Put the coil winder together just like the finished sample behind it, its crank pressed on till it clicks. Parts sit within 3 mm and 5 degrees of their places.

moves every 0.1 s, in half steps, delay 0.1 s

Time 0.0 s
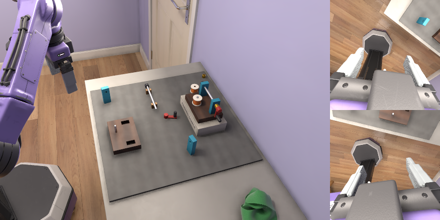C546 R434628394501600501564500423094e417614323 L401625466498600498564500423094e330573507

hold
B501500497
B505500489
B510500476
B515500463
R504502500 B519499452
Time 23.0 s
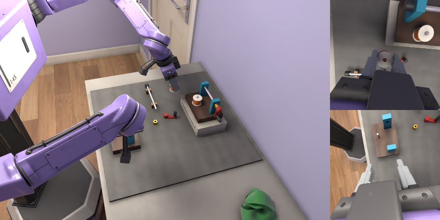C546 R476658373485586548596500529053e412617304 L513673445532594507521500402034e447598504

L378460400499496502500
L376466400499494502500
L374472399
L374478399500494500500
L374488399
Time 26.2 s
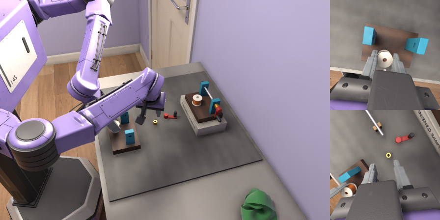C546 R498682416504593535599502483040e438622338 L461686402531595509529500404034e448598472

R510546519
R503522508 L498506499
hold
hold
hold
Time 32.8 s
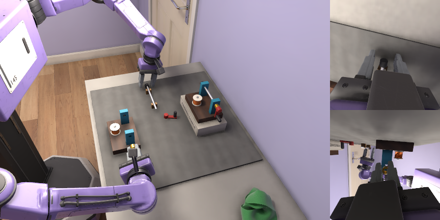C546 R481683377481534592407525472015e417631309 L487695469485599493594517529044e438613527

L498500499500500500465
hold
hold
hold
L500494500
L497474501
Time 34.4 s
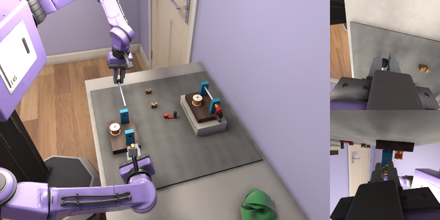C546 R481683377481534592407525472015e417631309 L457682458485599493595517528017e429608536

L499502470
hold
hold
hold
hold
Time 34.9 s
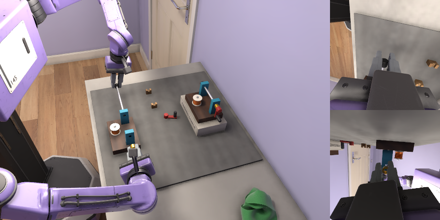C546 R481683377481534592407525472015e417631309 L456682453484598493594517528017e433608532

hold
L501500496
L503500493
L504500491
L503500493
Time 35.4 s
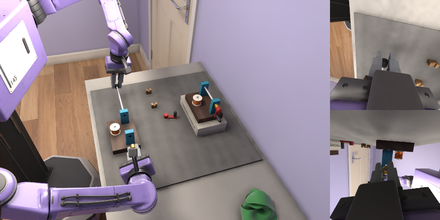C546 R481683377481534592407525472015e417631309 L457683452484598493594517528017e433608532

L503500493
L501500492
L502500490
L502498490
hold
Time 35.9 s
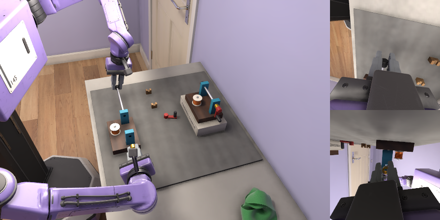C546 R481683377481534592407525472015e417631309 L457683450484598492594517528017e435608530

L501500496
hold
L500500500
hold
hold
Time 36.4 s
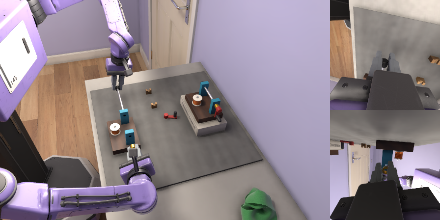C546 R481683377481534592407525472015e417631309 L458683450484598493594517528017e435608530

L502498490
L505498481501502498500
L511498468
L512500459
L515500450
L517500446
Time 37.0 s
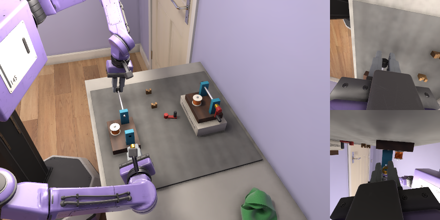C546 R481683377481534592407525472015e417631309 L459682445485599493595517527017e438608526

L518500445
L518500445
L514500449
L513500456
L509500465
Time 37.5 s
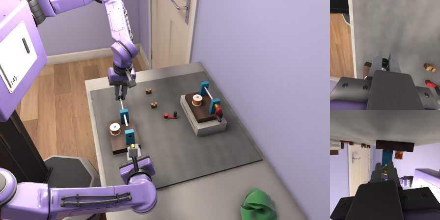C546 R481683377481534592407525472015e417631309 L462683434485599493595517527017e444608515

L508500475
L503500486
hold
hold
hold
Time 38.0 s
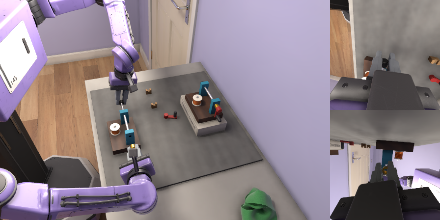C546 R481683377481534592407525472015e417631309 L464683429485599493595517527017e446608511

hold
L501498498499498502500
L500498496
L500498494
L501498492
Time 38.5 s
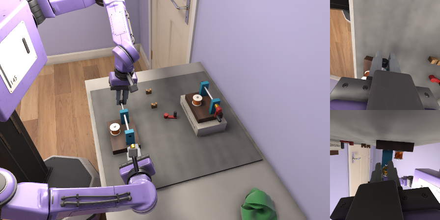C546 R481683377481534592407525472015e417631309 L464683429484598493594517528017e446609510

L501498492
L501498492
L502500490
L505500487
L507500477
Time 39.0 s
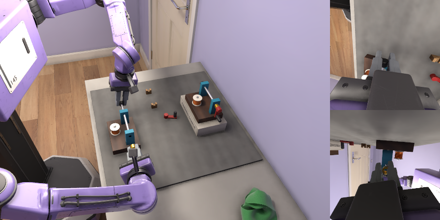C546 R481683377481534592407525472015e417631309 L464682427484598493594517528017e447609509

L510500470
L510498463
L510498463
L509498467
L508500473
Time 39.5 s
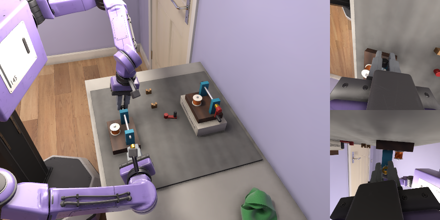C546 R481683377481534592407525472015e417631309 L466682421484598493594518528017e449609503

hold
L503500493
hold
hold
hold
R497500507502500501500
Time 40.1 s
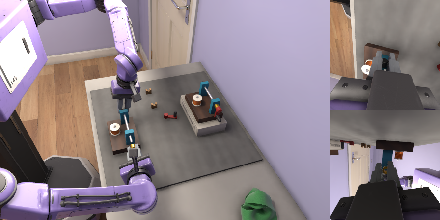C546 R481683377481534592407525472015e417631309 L467682417484598493594517528017e449609499

R495500513
R496502516504500501500
R497500512
R498500510
R497500507
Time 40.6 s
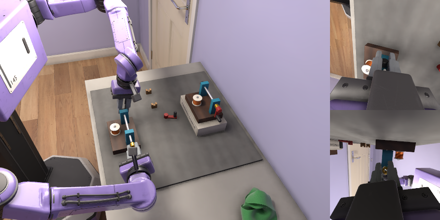C546 R481683379481532593407525472015e417632310 L467682417484598493594517528017e449609499

R497500507
R497500507
R496500509
R497500514
R495500519e498504499
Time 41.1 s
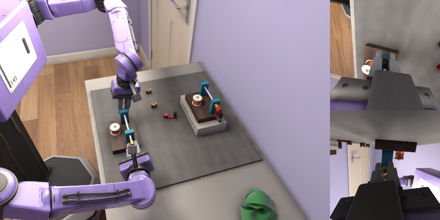C546 R480683381481532593407525472015e417632310 L467682417484598493594517528017e450609499

R493500523e498504499
R492500525e498504499
R491502522e498502499
Re500500500
hold
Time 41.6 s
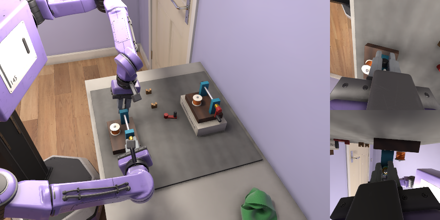C546 R479683385481532593407525472015e417632309 L467682417484598493594517528017e449609499

hold
hold
R499500502498500499525 L500500500500500500525
hold
hold
R500500500
